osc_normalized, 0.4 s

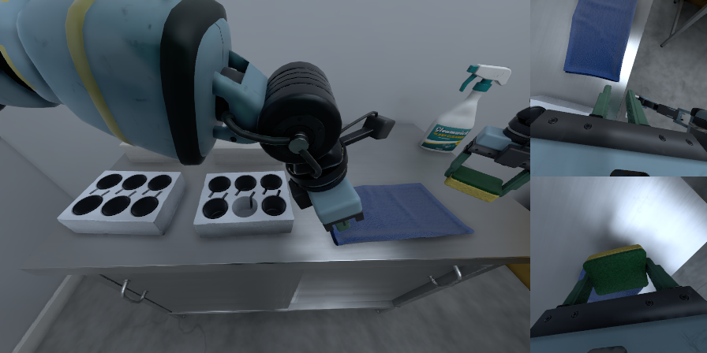R 500 -521 78, 1 -2 -100, -71 -71 1, 86. L 377 -130 127, 6 -46 -89, -99 -10 -1, 27. Camera 207 -2 384, 72 -2 -69, -2 -100 0

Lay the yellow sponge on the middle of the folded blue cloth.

[-0.075, 0.544, -0.030, -0.002, 0.005, 0.437, -0.55, 0.000, 0.000, 0.000, 0.000, 0.000, 0.000, 0.51]
